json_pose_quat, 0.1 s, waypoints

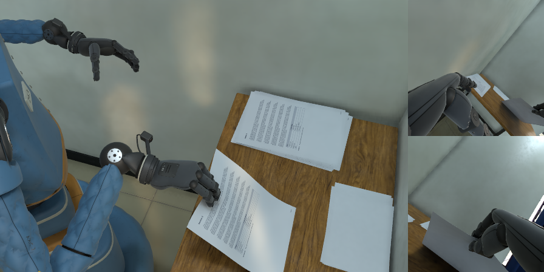R 416 -379 191, 49 -44 -75, 53 -53 66, 0, tips 16 36 125, 24 50 125, 6 52 126, -13 48 121. L 361 101 179, 4 -96 -29, -100 -6 5, 96, tips 17 13 122, 29 -106 124, 6 -107 125, -18 -107 121. Camera 207 -793 1016, 25 54 -80, 89 -46 -3
{"right": {"position": [0.416, -0.379, 0.191], "rotation": [0.319, 0.861, 0.366, 0.151], "gripper": 0.000, "thumb": [0.016, 0.036, 0.125], "index": [0.024, 0.050, 0.125], "middle": [0.006, 0.052, 0.126], "ring": [-0.013, 0.048, 0.121]}, "left": {"position": [0.361, 0.101, 0.179], "rotation": [0.423, 0.592, -0.541, 0.421], "gripper": 0.096, "thumb": [0.017, 0.013, 0.122], "index": [0.029, -0.106, 0.124], "middle": [0.006, -0.107, 0.125], "ring": [-0.018, -0.107, 0.121]}}

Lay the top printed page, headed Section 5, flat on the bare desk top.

{"right": {"position": [0.386, -0.349, 0.126], "rotation": [0.385, 0.832, 0.355, 0.181], "thumb": [0.018, 0.048, 0.121], "index": [0.023, 0.043, 0.122], "middle": [0.006, 0.046, 0.123], "ring": [-0.012, 0.048, 0.121]}}
